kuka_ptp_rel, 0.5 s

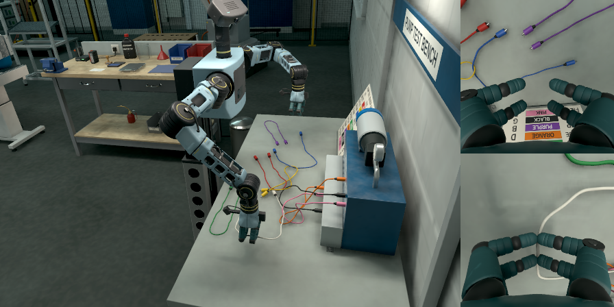R joints 59 103 -101 102 88 -48 -90, 262 -541 36, -1 0 -100, 1 100 0, 0, tips 19 -7 107, 19 7 107, -19 7 108, -19 -7 108. L joints 73 70 -86 134 78 -86 -33, 346 224 168, 0 0 -100, 12 99 0, 29, tips 19 23 109, 19 -23 110, -19 -23 110, -19 23 110. Torso joints 812. Base. Camera 482 -1443 917, -25 83 -50, 97 25 -6

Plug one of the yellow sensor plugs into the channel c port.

R: PTP_REL {A1 6.57, A2 -0.87, A3 13.18, A4 15.09, A5 -1.81, A6 -19.29, A7 16.79}
R: GRIP(29.3)
R: SET_thumb({thumb_x 0.0, thumb_y -6.9, thumb_z 0.8})
R: SET_index({index_x 0.0, index_y 7.6, index_z 2.1})
R: SET_middle({middle_x 0.0, middle_y 8.5, middle_z 1.8})
R: SET_ring({ring_x 0.0, ring_y -7.8, ring_z 2.1})
L: PTP_REL {A1 -1.03, A2 -1.75, A3 -1.74, A4 -1.41, A5 -2.18, A6 1.24, A7 -33.01}
L: GRIP(29.4)
SET_torso({t1 0.9})
